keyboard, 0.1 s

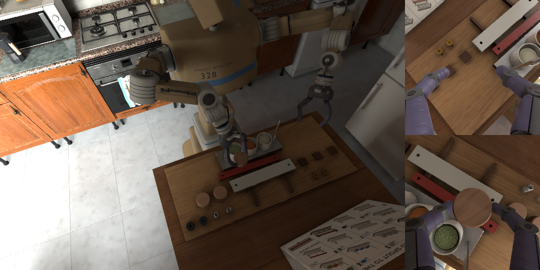R 94 805 441, 40 85 -34, -65 0 -76, 51, tips 0 -34 146, 0 34 146. L 390 757 574, -20 81 -55, -94 0 34, 70, tips 0 44 146, 0 -43 146. Base. Camera 963, -6 82 57, 100 7 0

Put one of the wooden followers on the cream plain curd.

R> d12 w12 q4 x14 L> x1
